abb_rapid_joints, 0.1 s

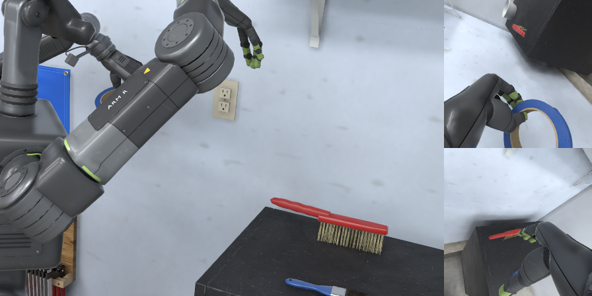R joints 140 6 -81 70 -85 103 -114, 434 39 411, 0 0 -100, 100 0 0, 96, tips 15 -12 123, 21 106 124, 4 106 125, -13 107 122, -28 104 102. L joints 85 102 -42 124 105 -77 -26, 338 413 232, 32 32 -89, -71 71 0, 10, tips 16 -32 124, 20 -57 125, 4 -57 125, -12 -48 120, -28 -53 109. Torso joints 254. Camera -60 -1067 602, 40 87 -30, 92 -39 10
T_ROB_R: MoveAbsJ [139.8,6.2,-80.5,70.4,-85.2,102.6,-114.5], vmax, fine, tool0;
T_ROB_R: g_MoveTo 96.0;
T_ROB_R: Set_thumb [14.9,-11.9,123.1];
T_ROB_R: Set_index [21.1,105.6,124.2];
T_ROB_R: Set_middle [3.9,106.2,125.3];
T_ROB_R: Set_ring [-12.6,106.7,121.6];
T_ROB_R: Set_little [-28.2,104.3,102.2];
T_ROB_L: MoveAbsJ [84.6,101.9,-41.6,124.2,104.6,-76.9,-25.6], vmax, fine, tool0;
T_ROB_L: g_MoveTo 10.0;
T_ROB_L: Set_thumb [15.7,-31.7,124.3];
T_ROB_L: Set_index [20.3,-56.7,125.4];
T_ROB_L: Set_middle [4.1,-56.8,125.0];
T_ROB_L: Set_ring [-11.5,-48.1,120.4];
T_ROB_L: Set_little [-27.9,-53.2,108.9];
Set_torso [253.9];

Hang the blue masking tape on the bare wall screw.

T_ROB_R: MoveAbsJ [140.0,6.1,-80.5,70.3,-85.2,102.7,-114.6], vmax, fine, tool0;
T_ROB_L: MoveAbsJ [87.3,108.1,-42.3,125.9,103.9,-73.9,-32.5], vmax, fine, tool0;
T_ROB_L: g_MoveTo 0.0;
T_ROB_L: Set_thumb [15.7,-65.8,109.3];
T_ROB_L: Set_index [19.7,-37.6,116.8];
T_ROB_L: Set_middle [4.3,-46.9,120.5];
T_ROB_L: Set_ring [-11.0,-44.7,118.7];
T_ROB_L: Set_little [-27.8,-53.3,108.9];
